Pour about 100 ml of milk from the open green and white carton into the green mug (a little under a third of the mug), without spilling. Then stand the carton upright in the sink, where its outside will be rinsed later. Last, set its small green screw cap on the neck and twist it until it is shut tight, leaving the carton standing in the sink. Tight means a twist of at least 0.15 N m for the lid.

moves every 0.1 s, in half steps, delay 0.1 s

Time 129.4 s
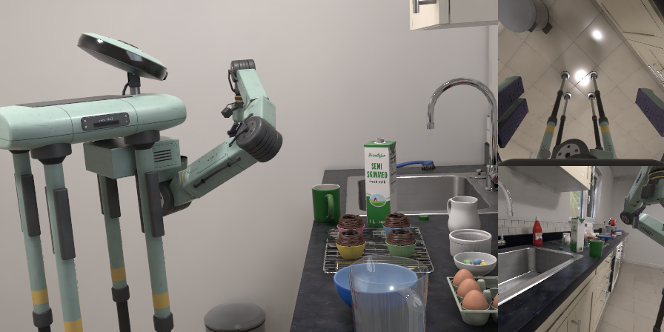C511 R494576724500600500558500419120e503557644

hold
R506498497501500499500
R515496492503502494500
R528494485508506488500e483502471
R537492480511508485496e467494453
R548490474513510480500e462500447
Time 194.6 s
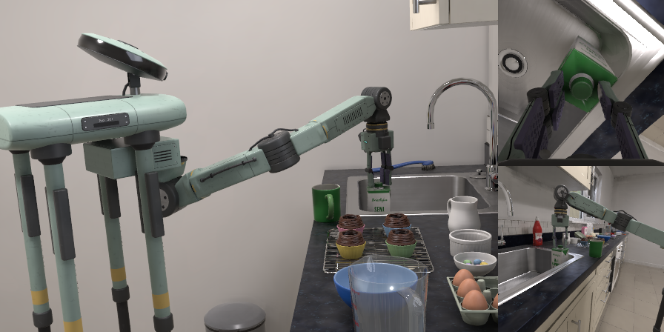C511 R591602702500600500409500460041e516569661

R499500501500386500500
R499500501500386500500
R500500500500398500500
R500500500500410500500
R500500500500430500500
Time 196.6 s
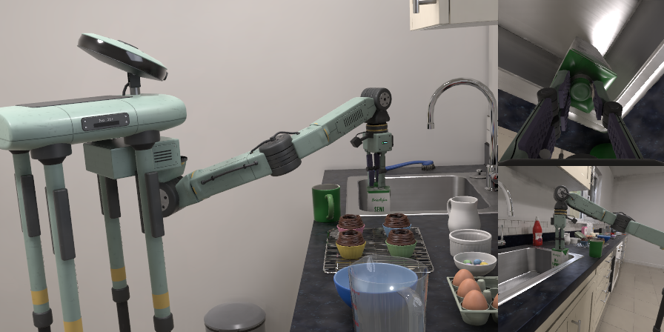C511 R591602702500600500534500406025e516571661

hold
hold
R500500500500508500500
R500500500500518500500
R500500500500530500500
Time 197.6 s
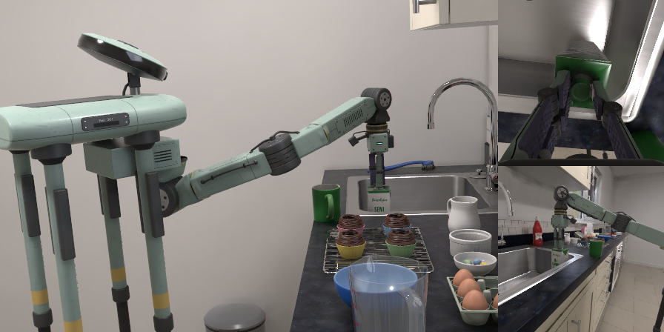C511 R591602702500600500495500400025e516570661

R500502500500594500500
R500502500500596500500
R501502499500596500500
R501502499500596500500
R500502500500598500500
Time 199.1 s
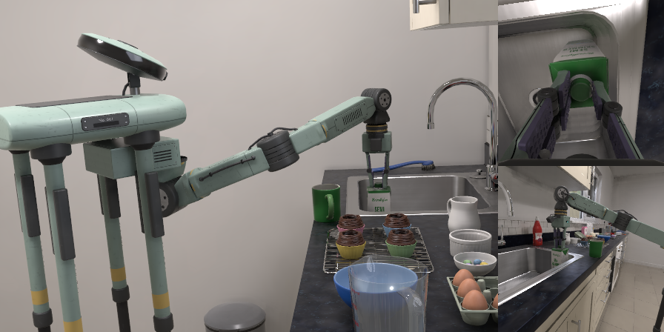C511 R591603702500600500406500534025e515568660

R500502500500596500500
R503502500500598500500
R501502499500596500500
R501502499500594500500
R500502500500580500500
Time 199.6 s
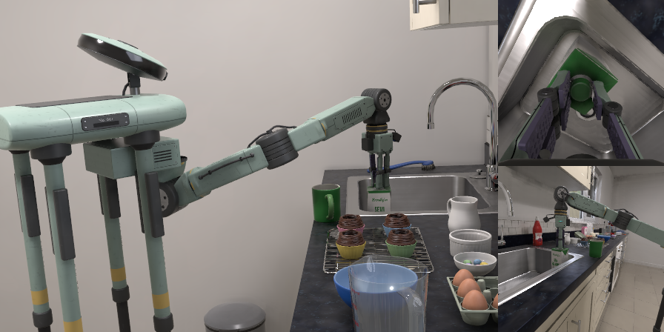C511 R591603702500600500462500593025e514566660

R500502500500562500500
R501502499500536500500
R501502499
R501502499500502500500
R500502500
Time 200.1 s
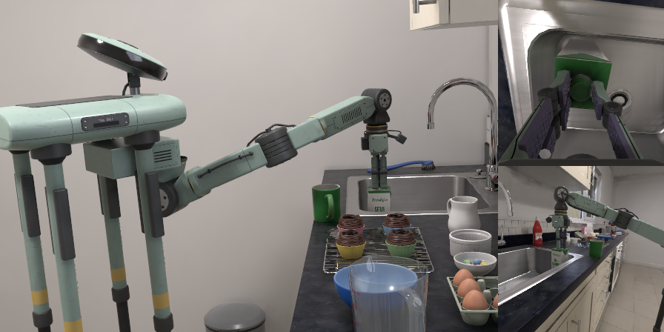C511 R591603702500600500507500600025e514565660

hold
R500502500500502500500
R500504500500514500500
R500504500500532500500
R500504500500552500500
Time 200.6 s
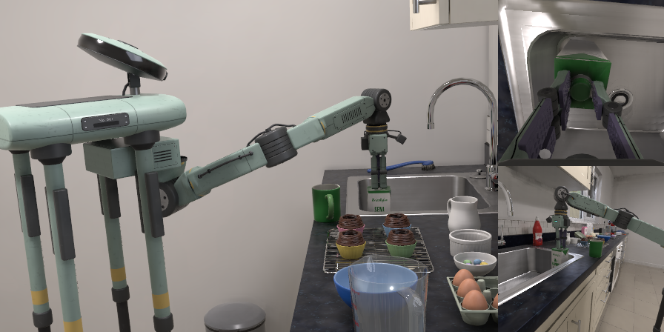C511 R591603702500600500510500600025e514565660

R500504500500570500500
R500504500500582500500
R500506500500588500500
R500506500500588500500
R500508500500580500500
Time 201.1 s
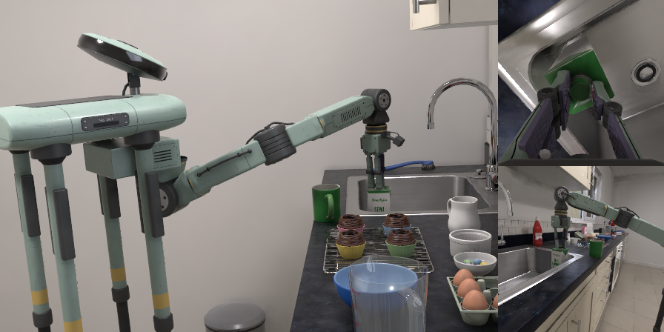C511 R590603702501600500562500579025e513563660

R501508501501560501500
R501508501500538500500
R501508501500520500500
hold
R501508501
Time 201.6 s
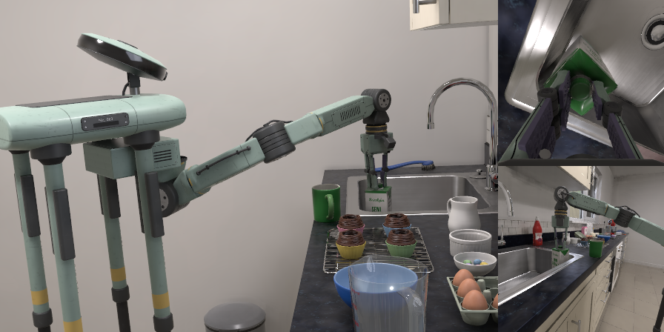C511 R590603702500600500594500534025e513562661

hold
hold
R501510501
R501512501
hold
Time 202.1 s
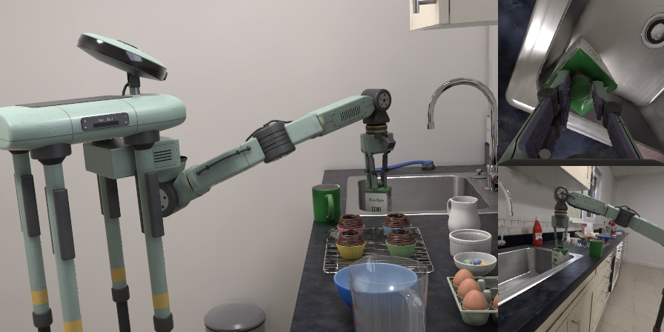C511 R590603702500600500594500533025e513562661

R501516501
hold
R501520501500504500500
R501522501500506500500
R503522500500508500500
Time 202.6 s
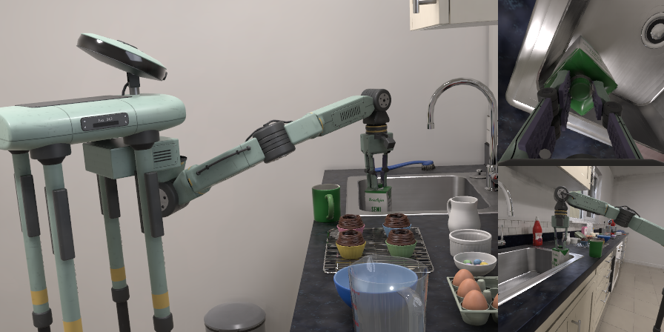C511 R590603702500600499595500532025e513562661

R503524500
hold
hold
R503522500500506500500
R503522500500512500500
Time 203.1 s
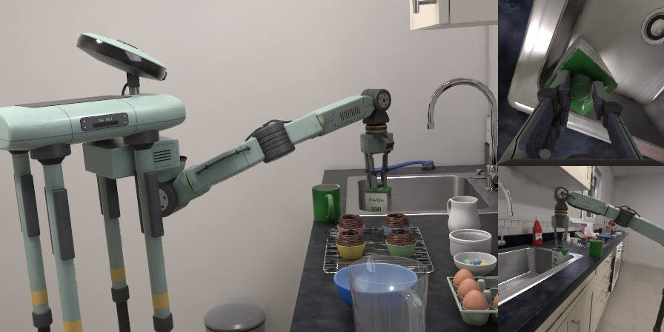C511 R590603702500600500596500529025e513562661

R501522501500516500500
R501522501500520500500
R501522501500520500500
R501522501500520500500
R501522501500518500500
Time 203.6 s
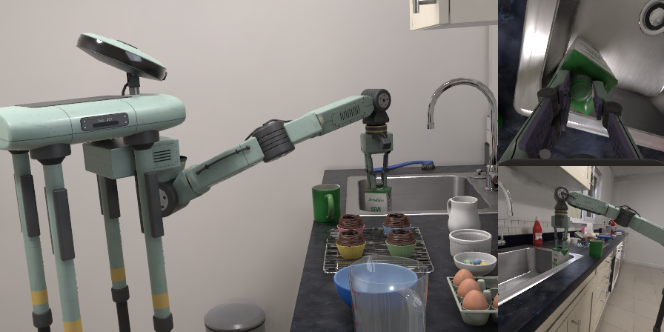C511 R590603702500600500599500515025e513561661

R501522501501516501500
hold
R503522503500504500500
hold
hold
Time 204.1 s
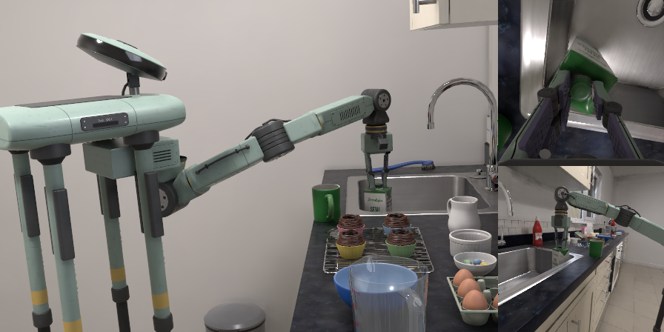C511 R590603702500600500600500505025e512561661

R503518503
R503514503
R503512503
R504508504
R503504503
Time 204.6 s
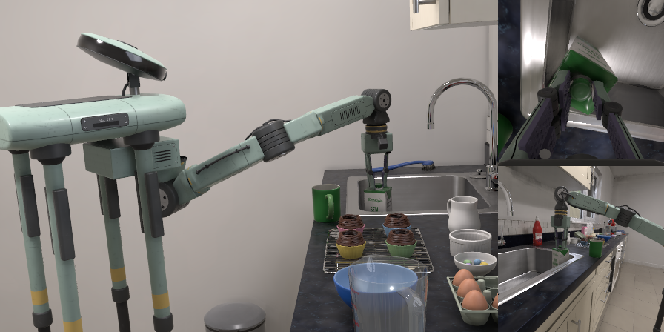C511 R590603702500600500600500504025e513561661

R503502503
hold
R501502501501498499525
hold
hold
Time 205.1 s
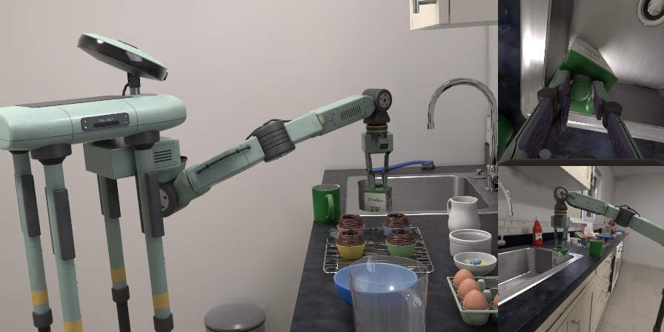C511 R590603702499600500600501504025e513561662

hold
hold
hold
R500498500500500500504
R500492500
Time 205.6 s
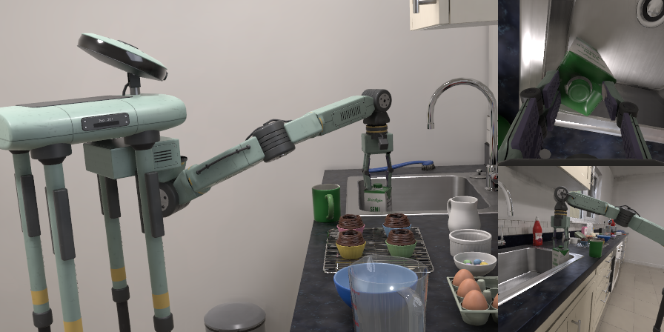C511 R590603702500600500600500505050e513561661

R500486500500500500512
R500478500
R499470501500500500516
R500462503
R499458501499500499522
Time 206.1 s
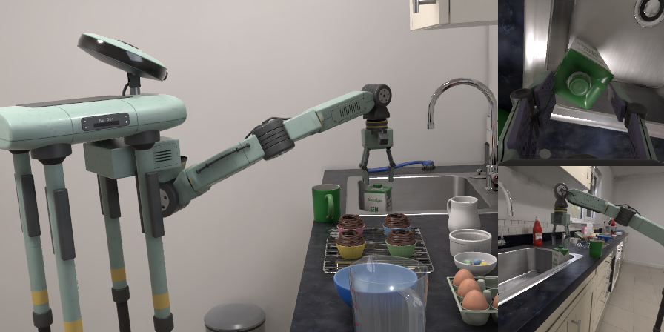C511 R590599702500600500600500505065e512560663

R494456500500500497500
R487454499500500494519
R480456498500500492500
R474460498501500490519
R470466500499500489500e474480457
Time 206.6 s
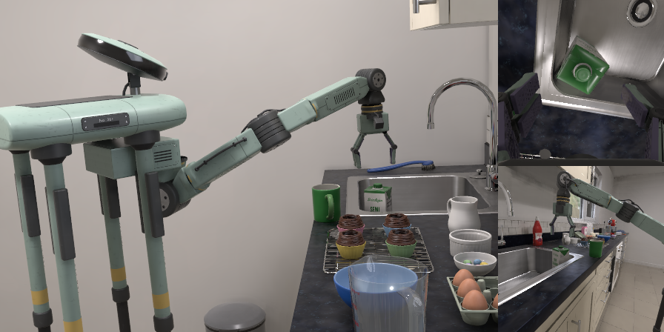C511 R588587703504600500600496505097e509554663

R469468501501500487511e478490453
R469474501501500487500e484500455
R472480501501500490507e487506464
R477484501501500493500e495508473
R484488499500500494500e496504483
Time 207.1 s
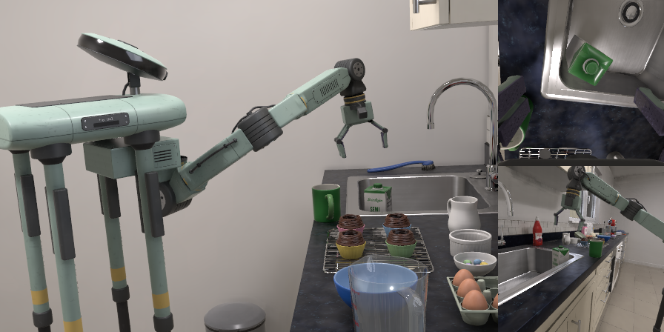C511 R580579703515599500599485505119e504551652

Re500504492
R497500500
hold
hold
hold
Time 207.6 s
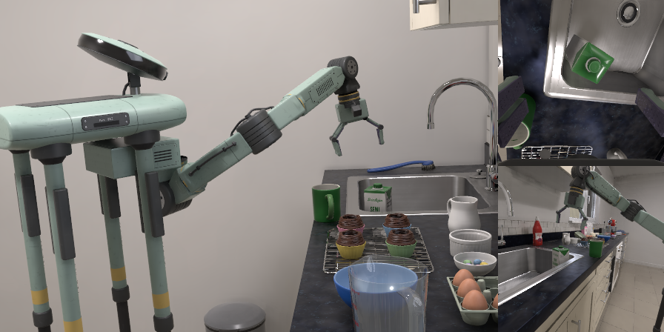C511 R578578703518598500598482505120e503552650

hold
hold
hold
hold
hold
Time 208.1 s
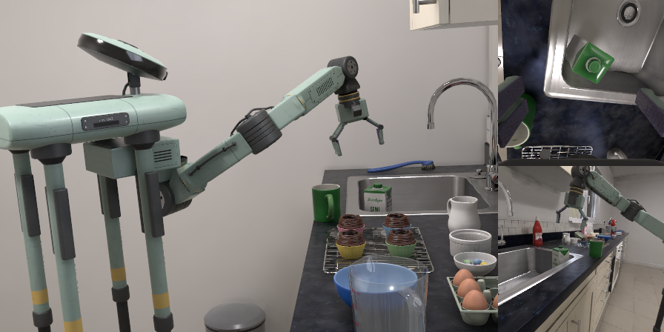C511 R578578703518598500598482505120e503552650

hold
hold
hold
hold
hold
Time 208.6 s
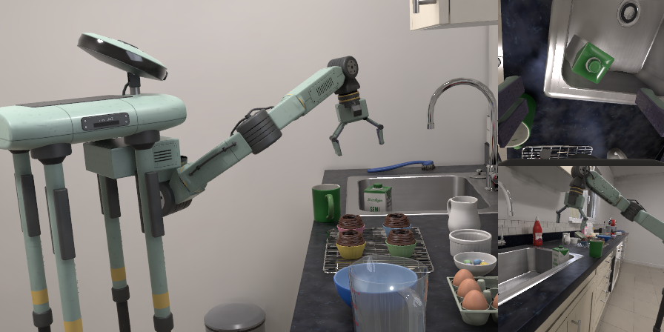C511 R578578703518598500598482505119e503552650

hold
hold
hold
hold
hold
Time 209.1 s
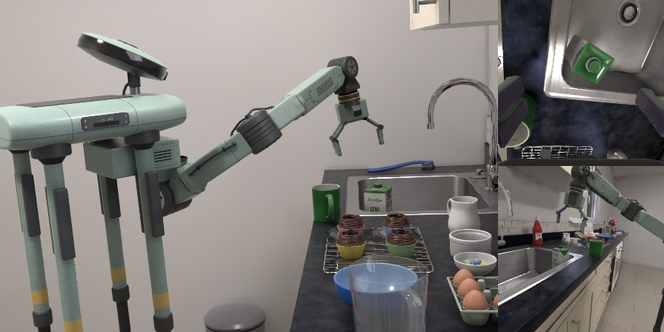C511 R578578703518598500598482505119e503552650

done
